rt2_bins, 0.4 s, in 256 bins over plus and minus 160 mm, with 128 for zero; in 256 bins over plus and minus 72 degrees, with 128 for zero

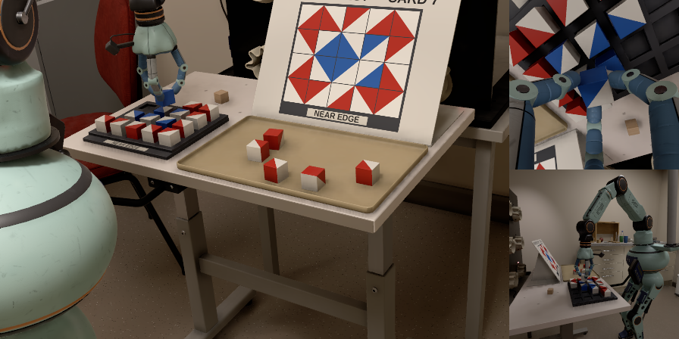R 501 197 813, 0 -1 -100, 90 45 0, 34, tips 0 -25 147, 21 12 147, -22 13 147. Base. Camera -538 -780 1312, 72 52 -45, 55 -83 -9

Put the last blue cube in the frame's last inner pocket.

0 134 171 116 128 127 155 220 128 128 128 128 128 128 128 128 128 128 128 128
